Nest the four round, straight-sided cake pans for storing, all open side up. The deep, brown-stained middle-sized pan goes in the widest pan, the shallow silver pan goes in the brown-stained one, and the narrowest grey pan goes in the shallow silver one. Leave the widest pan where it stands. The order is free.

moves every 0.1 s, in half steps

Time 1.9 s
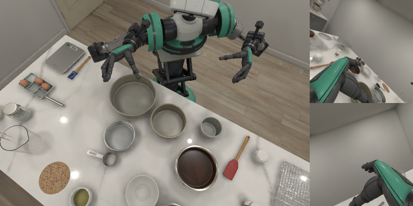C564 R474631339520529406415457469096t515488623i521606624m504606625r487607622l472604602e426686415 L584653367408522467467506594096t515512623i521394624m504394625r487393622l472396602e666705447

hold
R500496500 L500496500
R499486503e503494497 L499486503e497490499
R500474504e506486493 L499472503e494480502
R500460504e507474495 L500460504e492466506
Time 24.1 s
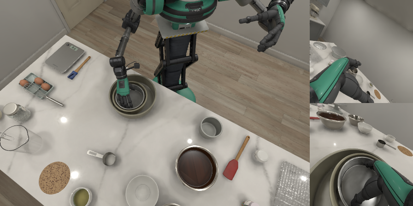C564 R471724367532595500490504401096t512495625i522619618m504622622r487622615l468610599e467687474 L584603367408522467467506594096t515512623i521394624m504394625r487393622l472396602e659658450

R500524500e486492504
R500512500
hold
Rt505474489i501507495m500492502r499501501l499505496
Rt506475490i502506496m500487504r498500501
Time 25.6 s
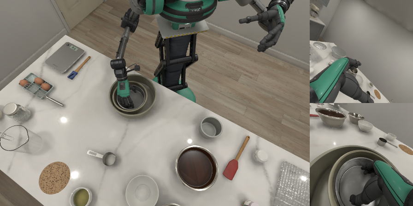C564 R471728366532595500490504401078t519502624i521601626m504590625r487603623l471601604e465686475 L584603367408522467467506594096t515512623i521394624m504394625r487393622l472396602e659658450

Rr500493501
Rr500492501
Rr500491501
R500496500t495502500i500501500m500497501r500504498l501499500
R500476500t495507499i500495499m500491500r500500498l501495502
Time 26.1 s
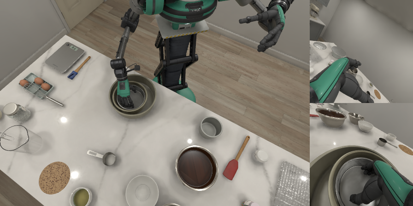C564 R471727367532595500490504401077t517503625i521601626m504589626r488598623l472600604e465686475 L584603367408522467467506594096t515512623i521394624m504394625r487393622l472396602e659658450

R500448500t496510500i500491500m500489500r500496498l501493503
R500420500t499509500i500490500m500495500r500491499l501496502
R502404499t500504500i500489500m500496500r500489500l500493503
R515400496496496502500t500502500i500489500r500488500l500489502
R534408488489490505500t500502500i500490500m500498500r500495500
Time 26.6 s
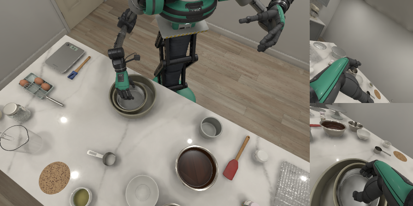C564 R473706366531595499491502400053t515513625i521584626m504579625r488583622l472587609e461685472 L584603367408522467467506594096t515512623i521394624m504394625r487393622l472396602e659658450

R560436478482484510500t500504500i500501500m500498500r500494500l500492501
R581466472477480512500t501518497i500496500m500495499r500497500l500497500
R591484468475478513500t500501500i500498500m500499500
R592488467473478514500t500496500m500502500
R591490469473478514500
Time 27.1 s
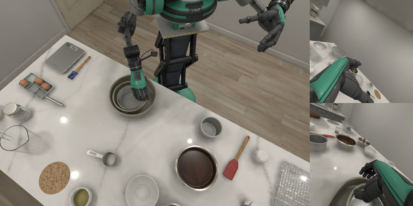C564 R492699359522597486508484402044t515519624i521580626m504577625r488580622l473582609e461687466 L584603367408522467467506594096t515512623i521394624m504394625r487393622l472396602e659658450

R591492469472478512500
R593492469473476514500
R594494466476476515500
R594498466479476518500
R596502465480474519500
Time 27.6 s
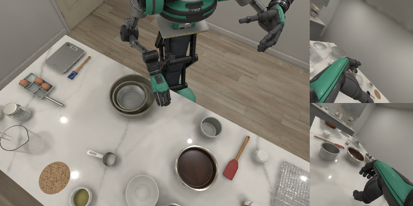C564 R518697349512594468534465413049t515515624i521580626m504579625r488580622l473582609e465691456 L584603367408522467467506594096t515512623i521394624m504394625r487393622l472396602e659658450

R599504466483472521500
R597506467485472522500
R596510465491474524500
R593514464493474525500
R596514465493474525500
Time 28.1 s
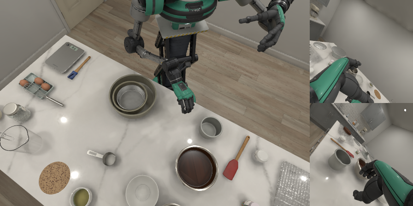C564 R540699340502592461558467426049t515515624i521580626m504579625r488580622l473582609e473693437 L584603367408522467467506594096t515512623i521394624m504394625r487393622l472396602e659658450

R598516464495474524500
R602516463497476523500
R598516464496478521500
R585514470496482517500e547478436
R566510476498488512500e532478447
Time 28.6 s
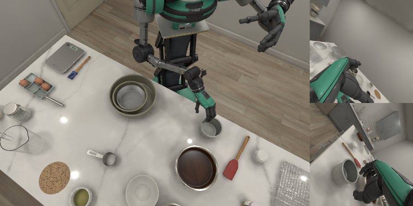C564 R563703331492590457577478440049t515515624i521580626m504579625r488580622l473582609e487689418 L584604367408522467467506594096t515512623i521394624m504394625r487393622l472396602e659658450

R536506487e517486469
R512502497500498500500
R500500500
hold
R500504500t500503500i500497499m500497500r500497500l500496500
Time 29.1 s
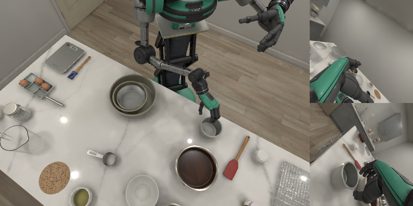C564 R568704329491589456579479442049t515515624i521580626m504579625r488580622l473582609e489688414 L584603367408522467467506594096t515512623i521394624m504394625r487393622l472396602e659658450

R499526498t500505500i500495499m500495500r500495500l500494500
R498552496i500495500r500495500l500494500
R500568496t500504500i500496500m500495500r500495500l500494500
R503568497t500503500i500496500m500495500r500495500l500494500e493502505
R504556498t500503500i500495500m500495500r500495500l500495500e487496495
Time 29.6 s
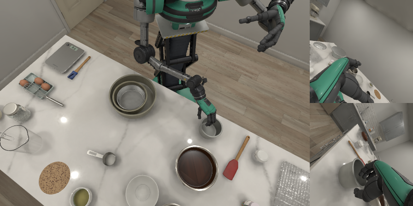C564 R568718328491589456579480442036t516521624i521572625m504571625r488572622l473572609e489689416 L584603367408522467467506594096t515512623i521394624m504394625r487393622l472396602e659658450

R501542497t499504500m500495500r500495500l500495500e489496494
R499522498i500496500m500495500r500495500l500495500
R500508500t500504500i500495500m500495500r500495500l500495500
Rt500504500i500495500m500495500r500495500l500495500
Rt500504500i500495500m500495500r500495500l500495500
